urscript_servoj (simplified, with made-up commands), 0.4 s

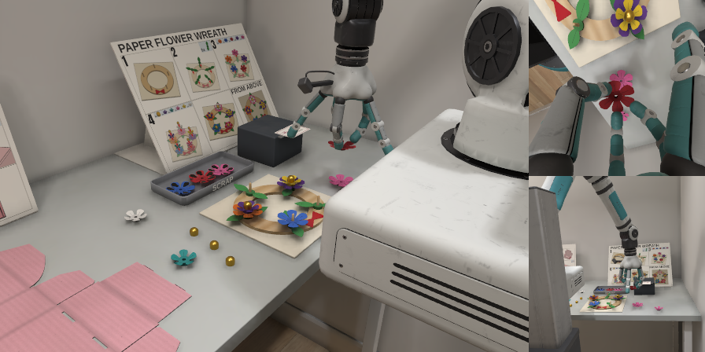R joints 40 22 125 -1 33 41, 386 -272 113, 0 -1 -100, 18 -98 1, 37, tips 0 -25 147, 98 -32 141, 16 22 147, -16 22 147, -99 -33 140. Torso joints 705. Base. Camera 16 496 442, 53 -72 -45, -80 -60 3
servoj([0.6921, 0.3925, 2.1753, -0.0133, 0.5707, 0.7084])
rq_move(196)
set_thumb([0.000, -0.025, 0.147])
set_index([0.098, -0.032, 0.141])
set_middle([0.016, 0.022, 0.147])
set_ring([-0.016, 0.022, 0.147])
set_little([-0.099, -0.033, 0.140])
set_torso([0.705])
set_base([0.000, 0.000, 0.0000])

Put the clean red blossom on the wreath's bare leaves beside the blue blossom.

servoj([0.5100, 0.3214, 2.3904, -0.0008, 0.4277, 0.8231])
rq_move(220)
set_thumb([0.000, -0.019, 0.145])
set_middle([0.013, 0.018, 0.145])
set_ring([-0.013, 0.018, 0.145])
set_little([-0.104, -0.034, 0.136])
set_base([0.000, 0.000, -0.0001])
